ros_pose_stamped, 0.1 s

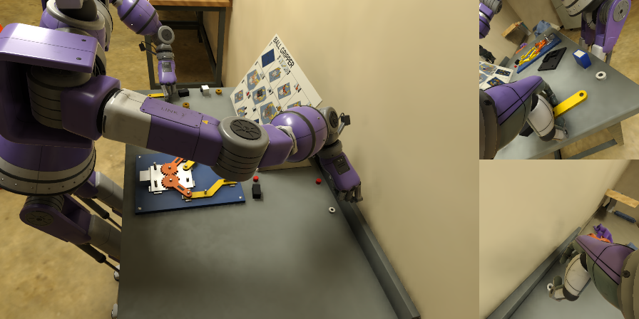R 668 -236 928, 23 7 -97, 26 -97 0, 17, tips 17 25 106, 17 69 107, 6 44 74, -10 40 66. L 224 393 837, 0 0 -100, -7 100 0, 17, tips 17 -24 107, 17 -70 107, 6 -44 74, -10 -41 66. Base. Camera 212 -702 1575, 22 68 -70, 97 -21 10
right_pose: {position: {x: 0.6684, y: -0.2357, z: 0.9281}, orientation: {x: -0.984, y: -0.131, z: -0.121, w: 0.018}}
right_gripper: {position: 0.0169}
right_thumb: {thumb_x: 0.0171, thumb_y: 0.0246, thumb_z: 0.1061}
right_index: {index_x: 0.0175, index_y: 0.0693, index_z: 0.1075}
right_middle: {middle_x: 0.0063, middle_y: 0.0436, middle_z: 0.0740}
right_ring: {ring_x: -0.0100, ring_y: 0.0402, ring_z: 0.0658}
left_pose: {position: {x: 0.2239, y: 0.3934, z: 0.8367}, orientation: {x: -0.034, y: 0.999, z: 0.002, w: 0.002}}
left_gripper: {position: 0.0173}
left_thumb: {thumb_x: 0.0168, thumb_y: -0.0243, thumb_z: 0.1069}
left_index: {index_x: 0.0170, index_y: -0.0695, index_z: 0.1073}
left_middle: {middle_x: 0.0062, middle_y: -0.0439, middle_z: 0.0739}
left_ring: {ring_x: -0.0100, ring_y: -0.0406, ring_z: 0.0658}
base: {forward: 0.0000, left: 0.0000, turn_left: 0.000}

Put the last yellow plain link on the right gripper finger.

right_pose: {position: {x: 0.6684, y: -0.2358, z: 0.9281}, orientation: {x: -0.984, y: -0.131, z: -0.121, w: 0.018}}
right_gripper: {position: 0.0171}
right_thumb: {thumb_x: 0.0172, thumb_y: 0.0248, thumb_z: 0.1059}
right_index: {index_x: 0.0177, index_y: 0.0698, index_z: 0.1083}
right_middle: {middle_x: 0.0063, middle_y: 0.0432, middle_z: 0.0737}
right_ring: {ring_x: -0.0100, ring_y: 0.0402, ring_z: 0.0659}
left_pose: {position: {x: 0.2238, y: 0.3935, z: 0.8363}, orientation: {x: -0.034, y: 0.999, z: 0.002, w: 0.002}}
left_gripper: {position: 0.0149}
left_thumb: {thumb_x: 0.0168, thumb_y: -0.0273, thumb_z: 0.1059}
left_index: {index_x: 0.0170, index_y: -0.0675, index_z: 0.1073}
left_middle: {middle_x: 0.0062, middle_y: -0.0439, middle_z: 0.0740}
left_ring: {ring_x: -0.0100, ring_y: -0.0407, ring_z: 0.0651}
